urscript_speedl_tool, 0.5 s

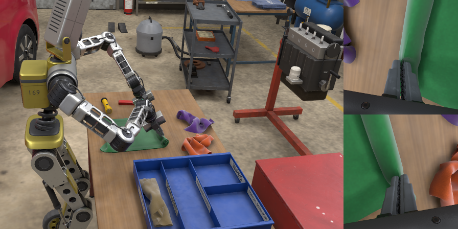R 26 1074 1713, 45 86 25, 84 -50 20, 2. L -31 1073 1912, 50 87 -2, -85 49 -20, 4. Base. Camera 1130, 4 49 87, 100 -7 0

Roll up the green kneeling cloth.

speedl(in_tool([0.001, -0.048, -0.010, -0.35, 0.00, -0.05]), a=5) # right
rq_move(255) # right
speedl(in_tool([0.001, 0.045, -0.007, 0.37, 0.00, 0.05]), a=5) # left
rq_move(241) # left
set_base([0.000, 0.000, 0.000])
